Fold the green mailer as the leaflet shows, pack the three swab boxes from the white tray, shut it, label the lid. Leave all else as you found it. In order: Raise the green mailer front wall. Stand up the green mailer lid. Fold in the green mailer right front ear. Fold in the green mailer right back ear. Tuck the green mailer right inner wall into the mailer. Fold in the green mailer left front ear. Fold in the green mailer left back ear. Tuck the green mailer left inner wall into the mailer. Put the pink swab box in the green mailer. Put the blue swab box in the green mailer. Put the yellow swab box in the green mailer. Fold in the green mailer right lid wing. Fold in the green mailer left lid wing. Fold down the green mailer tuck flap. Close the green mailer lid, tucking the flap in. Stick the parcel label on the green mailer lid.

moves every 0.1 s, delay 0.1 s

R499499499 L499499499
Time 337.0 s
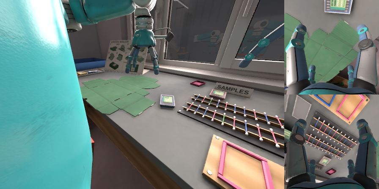C527 R570507292500600500441500581126t500427623i572500623m500572623r428500623e592463224 L502518346500600501558501419126t500573623i573500623m500427623r427500623e431474355 E554527

R499496499 L499496499
R500489500e498501501 L500489500e500491500
R500481500e496498501 L500481500e499482499
R499476499e496492501 L499476499e499477498
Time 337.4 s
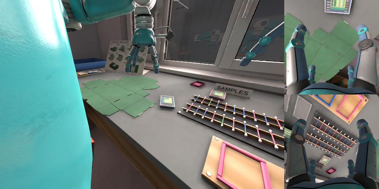C527 R570507292500600500441500581126t500427623i572500623m500572623r428500623e592465224 L502517346500600500558501419126t500573623i573500623m500427623r427500623e431475355 E554527

R498472499e495488501 L499473499e500477499
R499474499e496486501 L499474500e500478499
R500480500e497488500 L500480500e500482499
R500483500e497490500 L499483499e500485499
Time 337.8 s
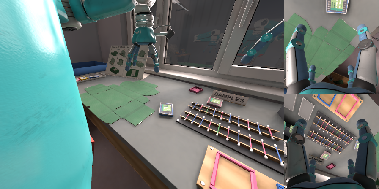C527 R570505292500600500441500581126t500427623i572500623m500572623r428500623e590469225 L502516347500600500558501419126t500573623i573500623m500427623r427500623e431474354 E554527

R499483500e497489500 L499483499e500485499
R499482499e497488500 L499482499e500483499
R499482499e496489500 L500482500e500482499
R500486500e496492500 L500485500e499483499
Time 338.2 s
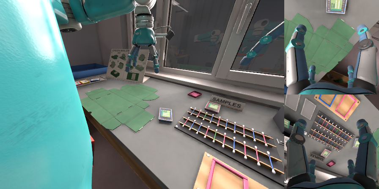C527 R570506292500600500441500581126t500427623i572500623m500572623r428500623e588473225 L502517346500600500558501419126t500573623i573500623m500427623r427500623e431476354 E554527

R500494499e497501501
R499498499
hold
hold
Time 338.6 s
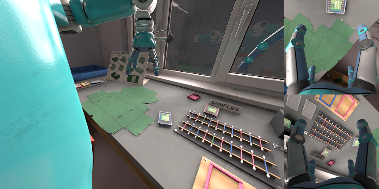C527 R570509292500600500441500581126t500427623i572500623m500572623r428500623e587476225 L502519347500600500558500419126t500573623i573500623m500427623r427500623e431476354 E554527

hold
hold
B498500497
B495500491
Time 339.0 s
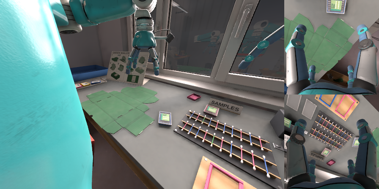C527 R570508292500600500441500581126t500427623i572500623m500572623r428500623e587476225 L503518347500600500558500419126t500573623i573500623m500427623r427500623e431476354 E554527

B492500482
B488500474
B485499467
R500498499 B481498460
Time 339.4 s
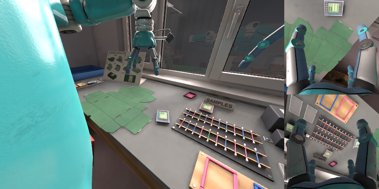C527 R570508292500600500441500581126t500427623i572500623m500572623r428500623e588476227 L502518347500600500558500419126t500573623i573500623m500427623r427500623e430476354 E554527

L500499499 B478498451
B475497441
R499499499 L501498499 B472496432
R499499499 B470496419
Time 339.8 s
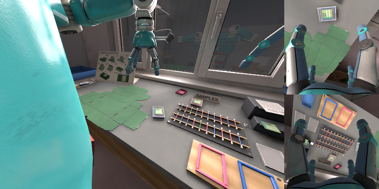C527 R570508292500600500441500581126t500427623i572500623m500572623r428500623e588476227 L503518346500600500558501419126t500573623i573500623m500427623r427500623e431476354 E554527

B467496408
R501499499 B466495403
L500499500 B465494400
R500499500 B463493396
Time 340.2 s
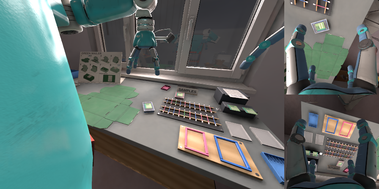C527 R570508292500600500441500581126t500427623i572500623m500572623r428500623e589476229 L503518346500600501558501419126t500573623i573500623m500427623r427500623e430476354 E554527

R500499499500501500500 B462491394
L500499500 B462490392
B461489390
B460487389
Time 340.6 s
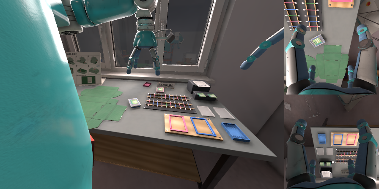C527 R570508292500600500442500581126t500427623i572500623m500572623r428500623e589476229 L503518346500600501558501419126t500573623i573500623m500427623r427500623e430476354 E554527

R500498500 B460486390
B460484392
L500499500500501500500 B460482392
B461480394
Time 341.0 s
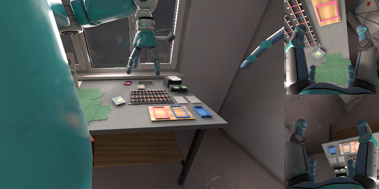C527 R571508292500600500442500581126t500427623i572500623m500572623r428500623e589476229 L503518346500600500558501418126t500573623i573500623m500427623r427500623e430476354 E554527

B461479396
B463477400
B464475404
B466473409
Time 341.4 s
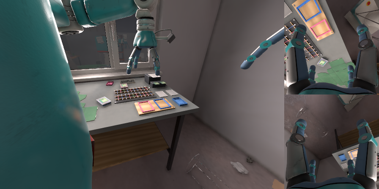C527 R571508292500600500442500581126t500427623i572500623m500572623r428500623e589476228 L503518346500600501557501418126t500573623i573500623m500427623r427500623e430476354 E554527

B468472413
B471470419
L500499500 B473468424
B476467430
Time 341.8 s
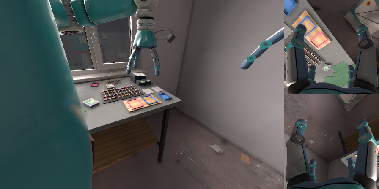C527 R571508292500600500442500581126t500427623i572500623m500572623r428500623e589476227 L503518346500600501557501418126t500573623i573500623m500427623r427500623e431476354 E554527

B479465437
B482464445
R499499501500499500500 L499499500500499500500 B486463452
B490462459
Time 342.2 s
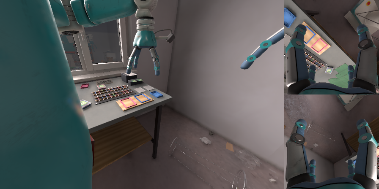C527 R571508292500600500442500581126t500427623i572500623m500572623r428500623e588476226 L503518346500600501557501418126t500573623i573500623m500427623r427500623e431476354 E554527

B493461469
L500499500 B492460486
R499499500 B488460501
L495498499 B481461506
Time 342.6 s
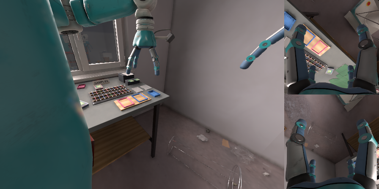C527 R570509292500600500441500581126t500427623i572500623m500572623r428500623e587476224 L503518346499600500558501419126t500573623i573500623m500427623r427500623e433476355 E554527

R497497498 L497498498 B474463512
B469464522
R498499500 B464466529
R499499501 L499499500 B458468537
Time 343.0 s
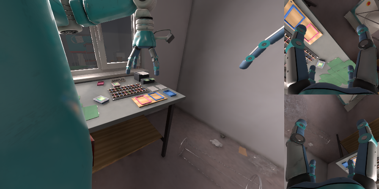C527 R570508292500600500441500581126t500427623i572500623m500572623r428500623e589476224 L503518346500600501558501419126t500573623i573500623m500427623r427500623e436476357 E554527

L498498499 B454471544
B450474548
R500499500 B448477552
L500499500 B447480554
